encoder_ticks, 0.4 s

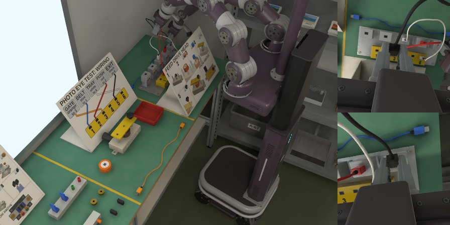R joints -5 57 19 60 2 22 -5, 653 -133 124, 37 5 -93, 14 -99 0, 17. L joints -16 29 22 70 -15 39 34, 605 66 315, 40 5 -92, 13 -99 0, 17. Torso joints 810. Base. Camera -381 1376 1456, 39 -56 -73, -82 -58 1
1990,2697,2268,2725,2073,2297,1996,17,1861,2376,2295,2840,1881,2492,2430,17,810,0,0,2048

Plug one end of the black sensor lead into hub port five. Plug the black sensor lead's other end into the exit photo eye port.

1992,2727,2267,2706,2071,2289,2001,0,1861,2376,2295,2840,1881,2491,2430,0,810,0,0,2048
